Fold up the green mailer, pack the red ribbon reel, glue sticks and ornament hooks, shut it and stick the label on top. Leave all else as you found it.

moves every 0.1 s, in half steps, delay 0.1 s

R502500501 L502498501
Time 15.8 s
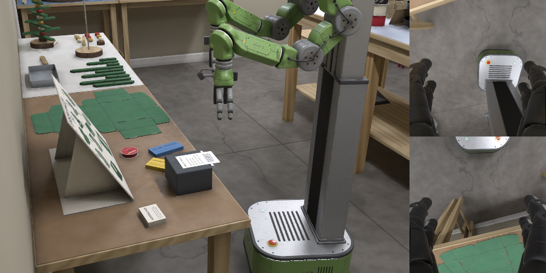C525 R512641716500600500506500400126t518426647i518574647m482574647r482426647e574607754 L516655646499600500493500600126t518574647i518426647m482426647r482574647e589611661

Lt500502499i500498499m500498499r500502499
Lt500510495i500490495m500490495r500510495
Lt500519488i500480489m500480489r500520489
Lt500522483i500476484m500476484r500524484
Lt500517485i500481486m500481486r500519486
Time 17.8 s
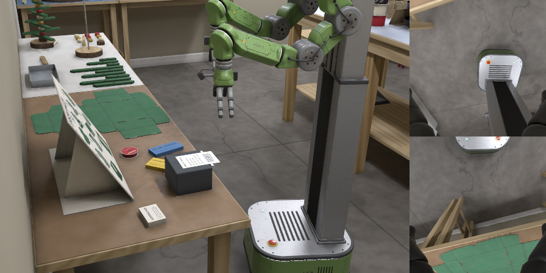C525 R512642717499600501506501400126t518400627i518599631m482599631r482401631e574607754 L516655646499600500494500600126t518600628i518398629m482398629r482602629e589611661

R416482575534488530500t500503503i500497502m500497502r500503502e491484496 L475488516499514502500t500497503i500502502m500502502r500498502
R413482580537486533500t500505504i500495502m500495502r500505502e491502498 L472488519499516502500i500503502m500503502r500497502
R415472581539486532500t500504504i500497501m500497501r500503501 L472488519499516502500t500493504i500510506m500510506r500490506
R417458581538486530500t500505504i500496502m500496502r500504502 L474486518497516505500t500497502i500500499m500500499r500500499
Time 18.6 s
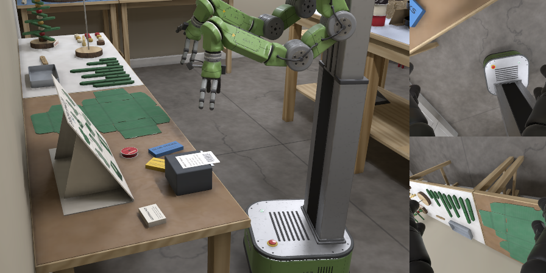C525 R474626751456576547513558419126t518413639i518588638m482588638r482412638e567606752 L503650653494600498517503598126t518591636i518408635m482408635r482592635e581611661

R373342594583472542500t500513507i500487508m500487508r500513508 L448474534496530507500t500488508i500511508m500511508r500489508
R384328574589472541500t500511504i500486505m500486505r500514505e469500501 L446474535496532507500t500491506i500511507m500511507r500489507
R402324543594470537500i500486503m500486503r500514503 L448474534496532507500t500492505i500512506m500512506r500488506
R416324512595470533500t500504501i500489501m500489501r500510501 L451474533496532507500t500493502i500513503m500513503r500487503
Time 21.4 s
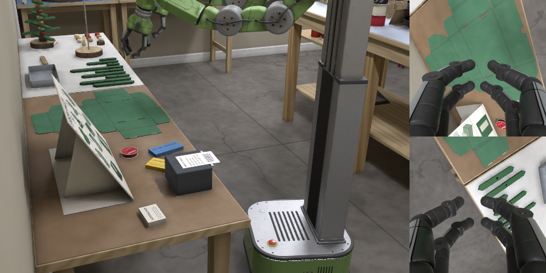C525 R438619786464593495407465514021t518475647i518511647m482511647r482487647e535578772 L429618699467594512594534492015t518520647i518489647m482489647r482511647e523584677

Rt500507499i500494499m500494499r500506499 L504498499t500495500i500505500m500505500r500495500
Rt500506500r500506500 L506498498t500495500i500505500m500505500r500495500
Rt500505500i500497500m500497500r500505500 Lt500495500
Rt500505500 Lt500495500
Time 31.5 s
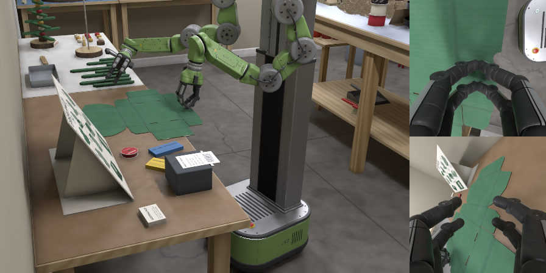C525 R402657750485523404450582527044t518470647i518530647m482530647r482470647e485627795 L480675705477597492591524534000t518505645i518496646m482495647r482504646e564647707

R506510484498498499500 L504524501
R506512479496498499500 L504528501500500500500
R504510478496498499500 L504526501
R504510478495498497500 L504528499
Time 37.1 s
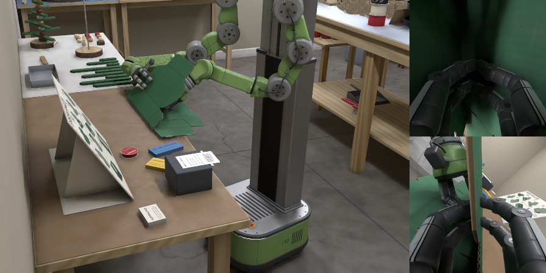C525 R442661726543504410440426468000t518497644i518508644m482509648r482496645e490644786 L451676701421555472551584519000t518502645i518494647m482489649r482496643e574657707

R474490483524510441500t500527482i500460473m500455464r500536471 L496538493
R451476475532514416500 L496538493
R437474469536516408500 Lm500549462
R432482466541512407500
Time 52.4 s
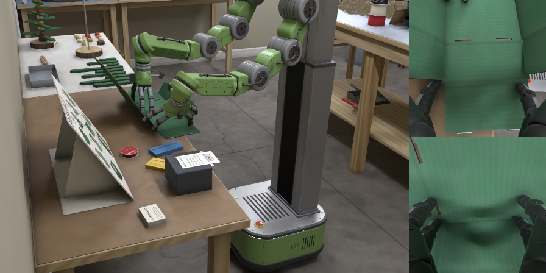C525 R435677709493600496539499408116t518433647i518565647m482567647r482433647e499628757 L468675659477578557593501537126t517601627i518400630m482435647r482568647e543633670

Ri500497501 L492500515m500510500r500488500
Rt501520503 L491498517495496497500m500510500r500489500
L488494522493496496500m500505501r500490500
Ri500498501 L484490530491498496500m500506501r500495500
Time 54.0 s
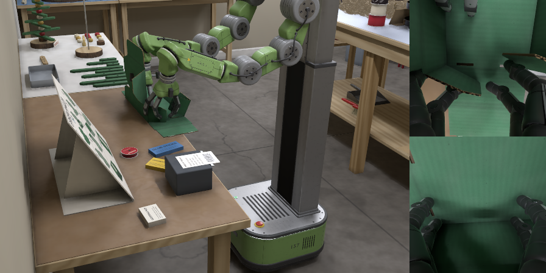C525 R436677710493600494540497408118t519430646i518564647m482560648r482433647e500629759 L460672676486596523590502544097t518547649i518434645m482471648r482530648e538633686

Ri500506500m500514497 L489520533493514492500t500524496i500498502m500455492r500531498
Ri500506499m500515496 Lt500505498i500518504m500485496r500502499
Ri500506499m500514496 L492518523496516493500t501502498i500519505m500504500r500498499
Rt501521504i500504499m500511496 L495516518496516493500t500494500i500510504
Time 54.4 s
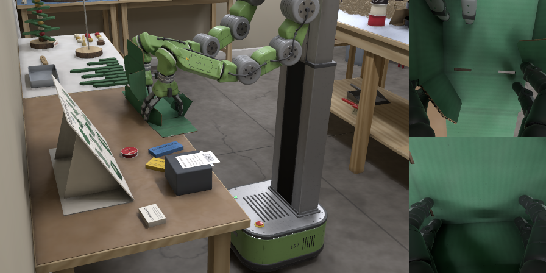C525 R436678710493600494539497408122t518430646i518567647m482567647r482433647e500629759 L459673678487597522590502544122t518566646i518428643m482427644r482561647e537633688

L500512508501516496500t500495501i500504503m500510502r500500499
Rt501522504m500509496 L507510494508514500500t500497502i500511504m500505501r500502500
Rm500508496 L512508478513512502500t500498502i500515505m500506502r500496501
L518506461521510506500
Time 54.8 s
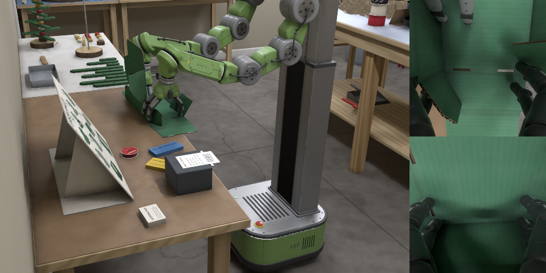C525 R435678710493600495539498408122t518431646i518569646m482570646r482433647e500629758 L460673677486595529591501541117t518561647i518428644m482438646r482561647e538633686

Rt501521504i500501500m500505497e505514511 L523506450528506509500t500503500i500508503m500499501r500501501e515508458
Ri500499500m500504498 L518504455524504510500t500507499i500503502m500493500r500509500
Rm500502499 L509502474512502507500t500507499i500500501m500491499r500511499
Rt501522504i500499501m500498501 L502502491
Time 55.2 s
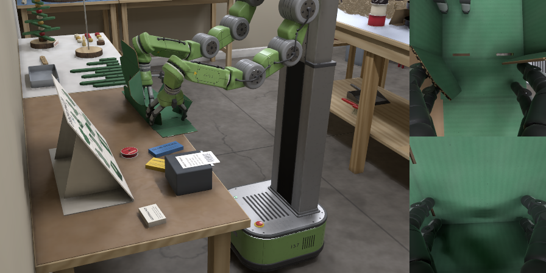C525 R435678710493600495539498408123t518430646i518569646m482574644r482433647e500628758 L463674669481587545592501538118t518566647i518432646m482435647r482564648e541634679

Rt501523504i500499501m500494503 Lt500502500
Rt501524504i500499501m500494503 Li500501501
Ri500498501
Rt501525504
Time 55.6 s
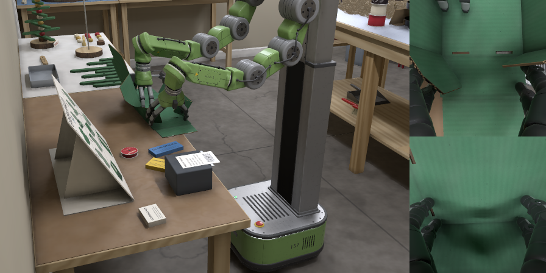C525 R435678710493600495539498408123t518430646i518569646m482569646r482433647e500628758 L464674669481587545592501538124t518569647i518429646m482431647r482569647e541634678

Rm500499500 L499504496i500502501
Rt501526504i500497502 L498504494
Li500502501
Rt501527503i500496501
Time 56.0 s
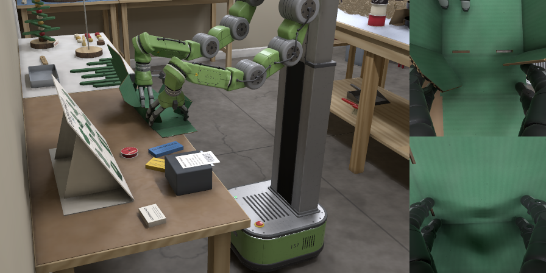C525 R435678710493600495539498408123t518430646i518569646m482567647r482433647e500628758 L464674668481587545592501538122t518569647i518431647m482431647r482569647e541634678

Ri500496501
Rt501527503i500495501 L499502498
L508504491506496500500
Rt501528504i500494502 L518506482514492504500t500499500i500499500m500501500r500499500
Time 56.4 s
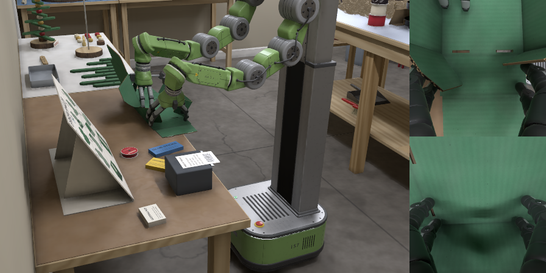C525 R435678710493600495539498408123t518431646i518569646m482567647r482433647e500628758 L464674668481587545592501538122t518569647i518431647m482431647r482569647e541634678

Ri500493502 L521506479511494503500t500496501i500505501m500506502r500494502
L519504480t500491502i500512503m500513503r500487503
Ri500492503 L511504488t500481503i500528504m500528504r500472504
Rt501529504 L504504499t500474501i500539501m500539500r500461500
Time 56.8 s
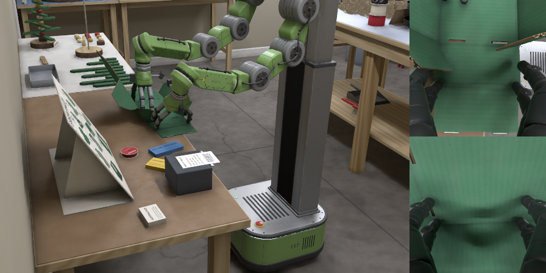C525 R435678710493600495538498408123t518431646i518569646m482567647r482433647e500628758 L468674664477584550591500542108t518562648i518438649m482439649r482560649e545635676

L500504506t500474500i500540498m500541497r500460497
Ri500491503 L496504509t500481499i500531496m500534495r500469495
Rt501529504 L493500510t500516498i500476496m500476497r500525497
Rt501530504i500490503 L489498514498500499500t500519498i500461496m500467499
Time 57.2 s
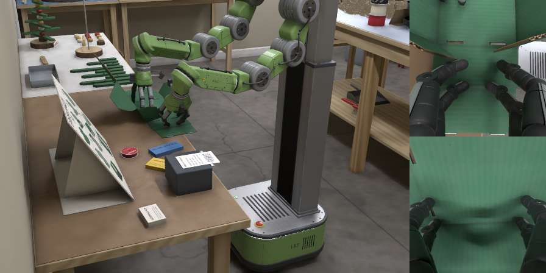C525 R435678710493600495538498408122t518431646i518569646m482567647r482433647e500628758 L468674665478584550591500542037t518533649i518481648m482481647r482518647e545636676

L491500511i500458494r500531499
Ri500490502 Li500467493
Ri500489502 Li500483496
Rt499530504 Li500503502m500499500r500501500
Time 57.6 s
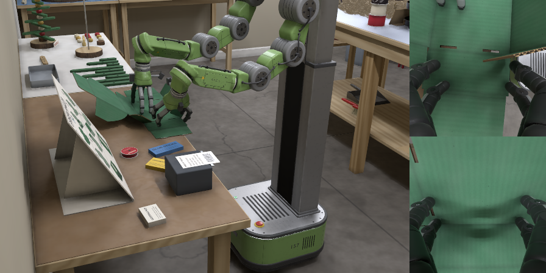C525 R435678709493600495537498407122t519431646i518569646m482567647r482433647e500628758 L467674667478584549591500542101t518553647i518436643m482448646r482553647e545636677

Li500511504
Ri500488503 Li500512503
Ri500487503 Li500507502
L499498502
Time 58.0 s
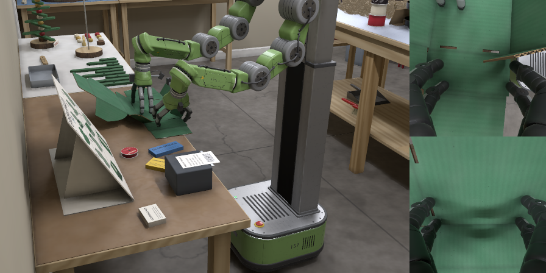C525 R435678709493600496537499407122t519432646i518569646m482567647r482433647e500628758 L467674667478584549591500542092t518553647i518445646m482447646r482553647e545636677

hold
Ri500486504 L500500500
hold
Ri500485504
L500500487508500498500t500506500i500495500m500495500r500505500
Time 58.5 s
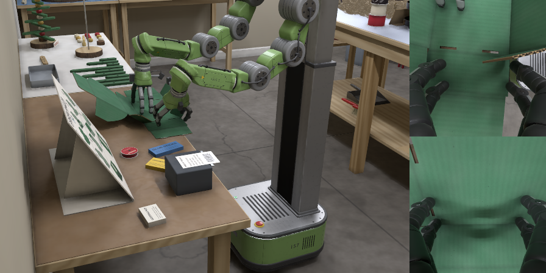C525 R435678709493600496537498407121t519432646i518569646m482567647r482433647e500628758 L467673667478585549591500542090t518553647i518447647m482447647r482553647e545636678

Rt499530504 L503492460524498497500t500507500i500493500m500493500r500507500
Ri500484504 L503486439534494494500t500504500i500496500m500495500r500504500
L492484438532486489500t500506500i500493500m500493500r500507500
Rt499530503 L475486451526476482500t500502500i500497500m500497500r500503500
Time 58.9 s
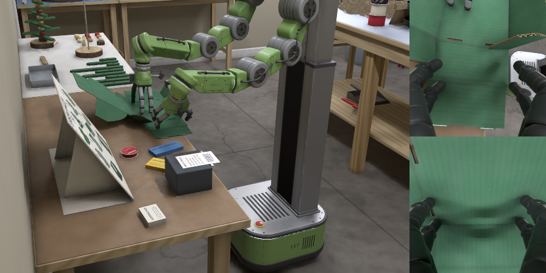C525 R435678709493600495537498407121t519432647i518568646m482567647r482433647e500628758 L468671658479575563589488544102t518559647i518441647m482441647r482559647e542630669

L453490476521468473500t500507500i500493500m500493500r500507500
Ri500484503 L441492499516466470500t500507500i500493500m500493500r500507500
L444496514510472476500
Ri500483503 L455500524504484486500
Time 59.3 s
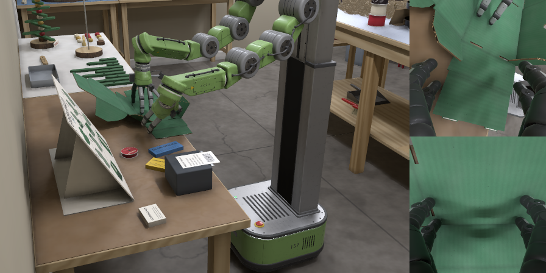C525 R435678709493600495537498407121t518431646i518568646m482567647r482433647e500628758 L458669655479569569573464558119t518568647i518432647m482432647r482567647e532618660

L468500526500496494500
Ri500483504 L480500525499506498500t500499500i500501500m500501500r500499500
L488502522498514501500
Ri500483504 L499504517499520504500t500497500i500503500m500503500r500497500
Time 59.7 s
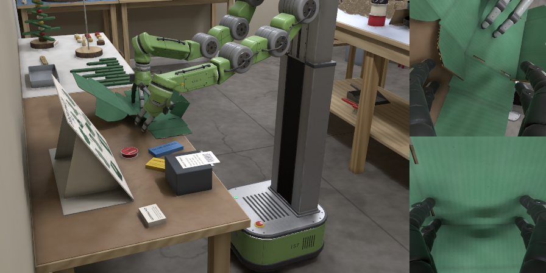C525 R435678709493600495537498407121t518431646i518568646m482567647r482433647e500628758 L453668660482569570571460558121t518568647i518432647m482432647r482568647e526614661

Ri500482504e508530512 L521506506497526511500t500495501i500507502m500508502r500492502e491490498
L537506499493528519500t500500499i500500499m500501500r500500499e521530508
L541508505488528522500t500497500i500506501m500506501r500494501e540556522
L537508512483524522500t500490502i500516502m500516502r500485502e541558532
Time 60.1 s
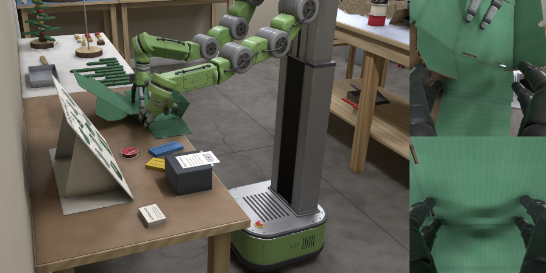C525 R435678709493600495537498407120t518431647i518568646m482567647r482433647e499629758 L458669661488570570585470544114t518565647i518435647m482436648r482564647e527614662

L528506517479520521500t500483503i500527503m500526502r500474503
Ri500481504 L516506520473516516500t500479502i500533501m500532500r500468500
L507500523470510511500t500509497i500490497m500488497r500512497
L500498521475506507500t500514497i500477495
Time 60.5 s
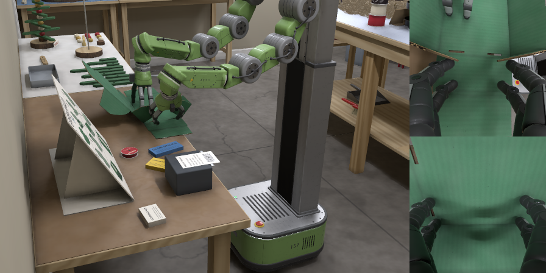C525 R435678709493600495537498407120t518431646i518568646m482567647r482433647e499628758 L463670665486580558593491535068t518546650i518462650m482464649r482536649e536626670

L497500511i500470494
L497500503i500480495m500490498
Li500488496
L498502499500500500500i500494498
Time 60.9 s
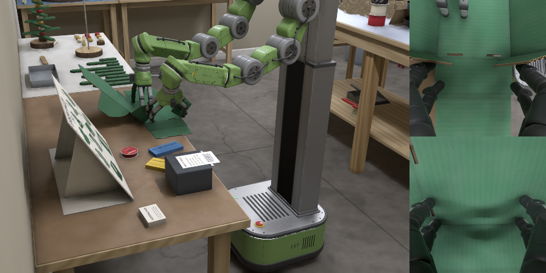C525 R435678709493600495537498407120t518431646i518567647m482567647r482433647e499628758 L463670667485584552594496534115t518562647i518431644m482439647r482561647e538629674

L498502501i500499500
Rt500530503 Li500502501
Ri500481503 L495502506496500499500i500505502
L491504519485498498500i500507502
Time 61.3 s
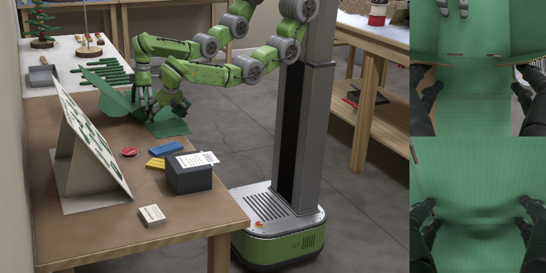C525 R435678709493600495537498407120t518431646i518567647m482567647r482433647e499628758 L463670667484585551594496535118t518562647i518428644m482438646r482562647e538629674

L487504533476498497500i500508502
L484504538476500495500i500508502
L482502537477500492500t500502500i500505502m500498500r500502500
L483506534481500491500
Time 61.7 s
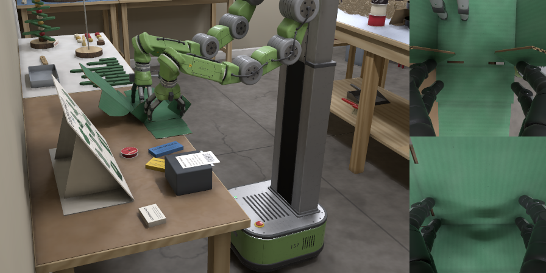C525 R435678709493600495537498407119t519431646i518566647m482567647r482433647e499628758 L461670673486592537593500536112t518563647i518435645m482438646r482562647e538631681

L484508530483502492500t501505500i500499502m500495500r500505500
L486510529486502494500i500498501
L487510527488500495500t501505500i500497501m500496500r500503500
Ri500482504 L488510522489500497500t500506499i500495500m500496500r500503500
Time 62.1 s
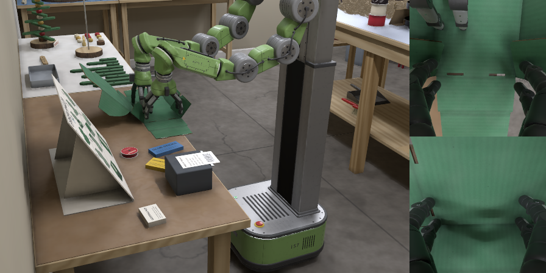C525 R435678709493600495537498407119t519431646i518566647m482567647r482433647e499628758 L458672679491596525593499535117t519567647i518435647m482433646r482567646e535630686

L489510518493500496500i500494500r500503500
L491510511t500506499i500492499m500496500r500504500
L495510506
Ri500483504 Li500495499
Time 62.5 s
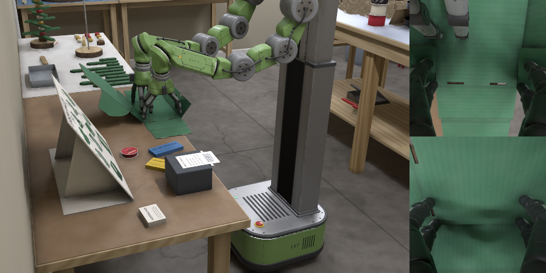C525 R435677709493600495537498407119t519432646i518567647m482567647r482433647e499628758 L456673683493598521593499536126t519574646i518428647m482428646r482572646e533630689

Rt499529504 L501502496501500502500t501500500i500498499
Ri500483503 L504496486506500505500t500499500m500501500
Ri500483503 L510494476514500506500t500498500i500500499
L515494464521500506500i500500499
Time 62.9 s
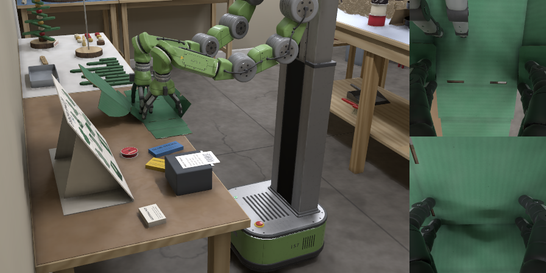C525 R435677709493600495537498407119t518432647i518566647m482567647r482433647e499628758 L457673681491597524593500536126t519574646i518426647m482428646r482572646e534631688

L516498454526500509500t499502500i500497499m500497500r500503500
L516502449531500512500t499503499
Ri500484503 L515508452533500511500t499504498i500495498m500496499r500503499
Re510518512 L504514457533500513500t500508496i500494496m500493496r500507496e507506454
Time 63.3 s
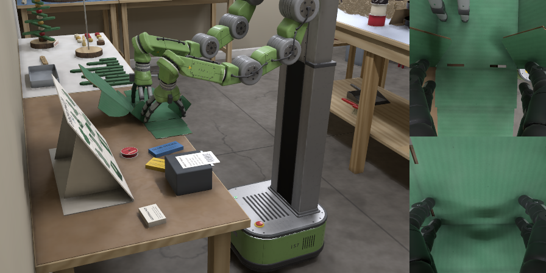C525 R435677709493600495537498407119t518431647i518566647m482567647r482433647e499628758 L461672672484589543593499536126t518575646i518423645m482425646r482575646e538631680

L495514468529500512500t500507496i500494496m500492495r500507495e501506462
L495508485514500506500r500506496
Ri500485503
Rt500530504 L498502501500498500500
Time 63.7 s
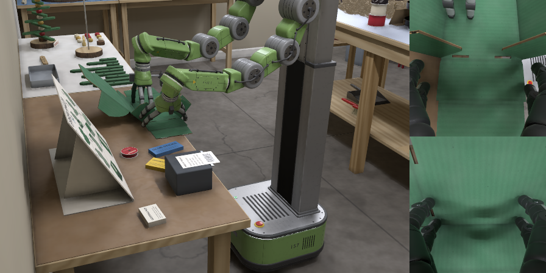C525 R435677709493600495537498407119t518431647i518566647m482567647r482433647e499628758 L460674667479579557594500535126t518583641i518417642m482418642r482582642e538632673

hold
hold
hold
Ri500486503 L478508483508512500500t500501499i500499499m500499499r500501499
L459510474515520500500t500503498i500497498m500497498r500503498
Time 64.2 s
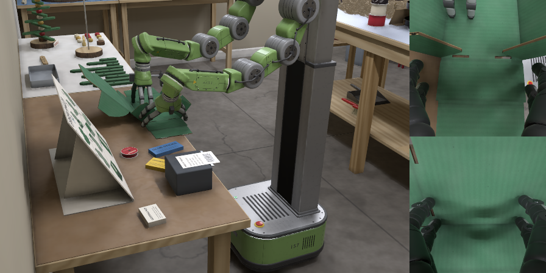C525 R435677709493600495537498407119t519431647i518566647m482567647r482433647e499628758 L460674667478579557593500536126t518583641i518417641m482417641r482583641e539632673

Rt500529503 L456508486511514501500r500503498
L464508504502506501500t500503498i500497498m500497498r500503498
L476504517498504501500t500506496i500494496m500494496r500506496
Ri500487502 L488502524498506501500t500502498i500498498m500498498r500503498
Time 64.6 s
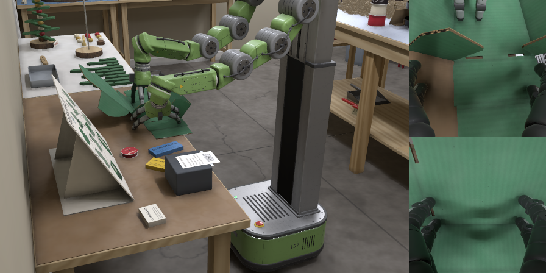C525 R435677709494600495537498407118t519432647i518566647m482567647r482433647e499628758 L452676665485575565597497526126t518586639i518414640m482414639r482585639e527621666

L509504524502506499500t500506495i500493495m500493495r500507495
L531506522503504503500t500501499i500498498m500498498r500502498
Ri500487503 L542516523501502512500t500507495i500493495m500492495r500508495
L541524527501500518500t500509492i500489492m500489493r500511493
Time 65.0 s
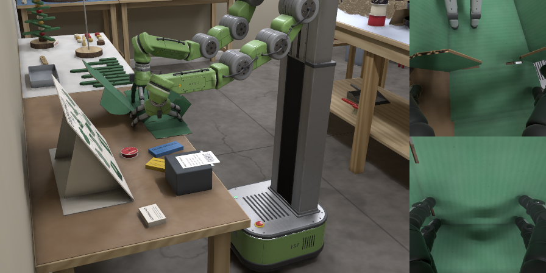C525 R435678709493600495537498407119t519432647i518566646m482567647r482433647e499628758 L454676670486574566598498522126t518592635i518407634m482409635r482591635e529624669

L527524528502494520500i500488492m500490494r500510494
L510524526501488518500t500499501i500497498m500501501r500499500
L500514521500486513500
L499504517501486504500t500497503i500501501m500503502r500498502
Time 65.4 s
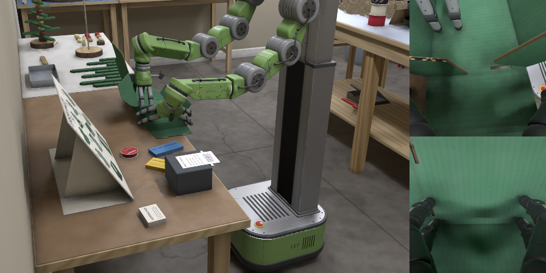C525 R435678709493600495537498407118t519432647i518566646m482567647r482433647e499628758 L460681675472571564595512527126t518599628i518395627m482399630r482600630e543638676

Rt499528503i500488503 L497496511505492496500t500494505i500499500m500505503r500495503
L493488504511498495500i500499500m500507504r500494504
Ri500488504 L493482498517500493500t500494505i500502502m500511507r500489507
L494480495519500492500t501492504i500517512m500512507r500489507
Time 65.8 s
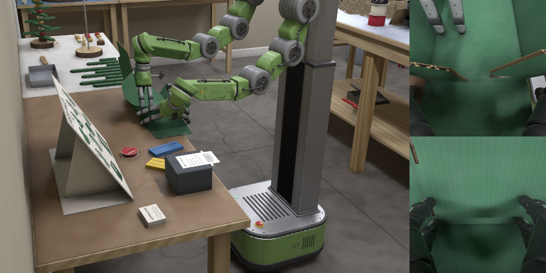C525 R435678709493600495537498407118t518432647i518566646m482567647r482433647e499628758 L460680677468569565593511535126t518593634i518395627m482406634r482593635e545640678

L496484495517500493500t501481508i500532519m500529512r500472512
Ri500488503 L496488495515502494500t501472509i500545520m500544511r500456511
L497494497t500475508m500539508r500461508
Lt500472509i500539510m500540506r500457507
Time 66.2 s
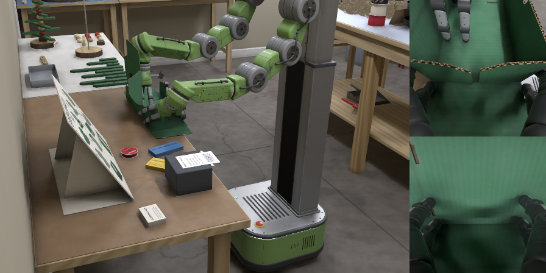C525 R435677709493600495537498407118t518432647i518566647m482567647r482433647e499628758 L460675676470561573593502536126t518577642i518415640m482428645r482575644e542636674

Ri500489502 Lt501479508i500525508m500528506r500479505
Lt501487506i500511504m500516505r500491503
Rt500527503 Lt501492504i500506502m500510503r500498501
L499504502500500500500t501494503i500504502m500505502r500502500
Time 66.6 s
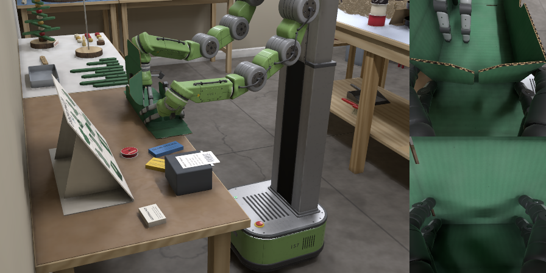C525 R435677709493600495537498407118t518432647i518566647m482567647r482433647e499628758 L459675676472561574593500536126t518578643i518416640m482428646r482568647e541635673

Lt501496502i500502501m500502501r500506498
Lt501497502i500501501m500499500r500508498
R510532499 Lt501498501i500501500m500496498r500510496
R510508499i500490502e507520510 Li500501500m500495498e503502503
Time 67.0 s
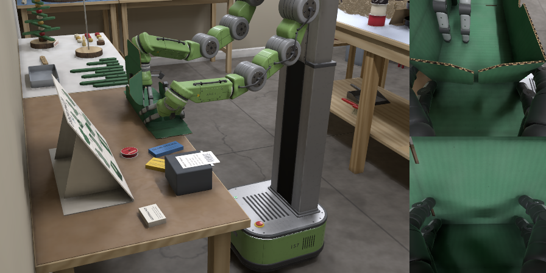C525 R435677709493600495537498407118t518432647i518566647m482567647r482433647e499628758 L460675676472561574594500535126t518580643i518414639m482427646r482572646e541635673

R512476505 Lt500498501i500501500m500494498
R523436522491502498500t500524503i500493502 Li500500501r500503499
R538404543493508498500t500518501i500505499 Li500501501m500497499r500502499
R538412560492530486500t500515501i500509498
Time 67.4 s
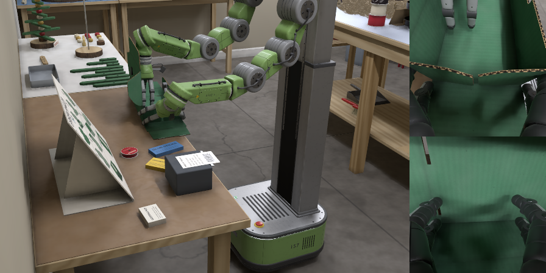C525 R438669712494600493536495407100t518441650i518557649m482567647r482433647e501629760 L459675675472561574594501535126t518585641i518412638m482422644r482580643e541635673

R524430566487554470500t501512500i500509498e494432543 L502500508t501494503m500498499e499502502
R508458564483572457500t501508500e491450526 Li500501501m500498499r500501500e498506501
R498480563483584449500t501495499 Lt500500499m500496497r500504497
R492492565482590445500t500484498 Lt500505497r500504498
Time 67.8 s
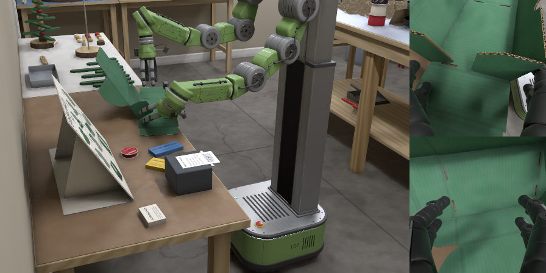C525 R443656726510598482491483402099t518452650i518566647m482567647r482434647e502621769 L459675676472561574594500535126t518580644i518414639m482420643r482581643e541635673

R494488564480592447500t500484497 Lt500506496m500495497r500504497
R499488561481590449500t500489498 Lm500495498
R496488557483586451500t500494499i500501500m500501500r500498500 Lm500495498
R470488538486572458500t500496499i500502500m500502500e485472540 Lm500498499r500501500e498500499
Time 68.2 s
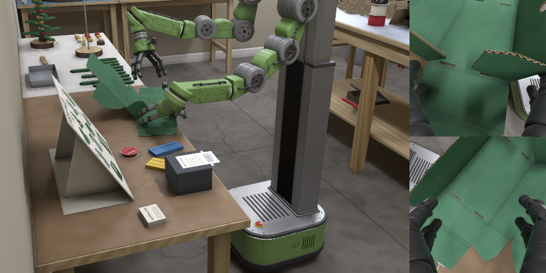C525 R441653738525585454425487435117t519434647i518567647m482567647r482433647e500613782 L459675676472561574593500536126t518585639i518414639m482414640r482585640e542636673

R444492516489556468500r500498500e459478523 Lm500501500
R439496499493530483500t500494500i500506500m500506500r500494500e450490506
R450500492t500498500i500502500m500502500r500498500e453494495 Le495494497
R464502492501500502500t500494499i500506499m500506499r500494499
